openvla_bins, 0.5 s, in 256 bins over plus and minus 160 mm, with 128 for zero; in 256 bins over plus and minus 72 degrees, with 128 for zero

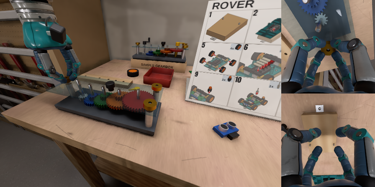R 649 71 -2, 0 84 54, -43 -49 76, 37, tips 0 -25 123, 26 0 123, 0 25 123, -25 0 123. L -209 -46 281, 1 83 55, 9 55 -83, 19, tips 0 14 123, 14 0 123, 0 -18 122, -18 0 122. Base. Head 26 33. Camera 198, 0 -84 -55

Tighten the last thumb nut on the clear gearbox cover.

128 128 128 128 128 128 75 128 128 128 128 128 128 128 128 128 128 128 128 128 128 128 129 201 176 7 128 128 128 128 128 127 128 128 128 128 128 128 128 128 128 128 128
